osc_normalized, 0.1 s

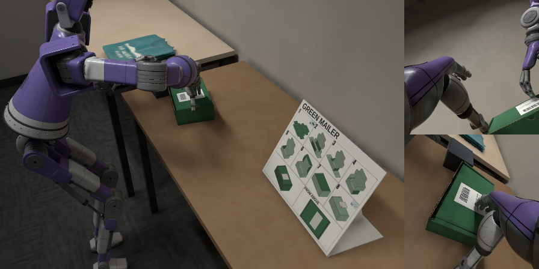R 502 -101 874, 5 -8 -100, 26 96 -6, 96, tips 15 -26 115, 21 119 116, 4 120 117, -13 120 113. L 373 104 946, 92 -9 -38, -38 3 -93, 96, tips 15 12 123, 21 -104 125, 4 -106 126, -13 -107 122. Base. Camera 136 -1655 1818, 20 80 -57, 96 -29 -7

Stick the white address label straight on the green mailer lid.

[-0.055, 0.005, 0.006, 0.000, 0.000, 0.000, -1.00, 0.000, 0.000, 0.000, 0.000, 0.000, 0.000, 0.000, 0.000, 0.000, 0.000, 0.000, 0.000, 0.000, 0.000, 0.000, 0.000, 0.000, 0.000, -1.00, 0.000, 0.000, 0.000, 0.000, 0.000, 0.000, 0.000, 0.000, 0.000, 0.000, 0.000, 0.000, 0.000, 0.000, 0.000]
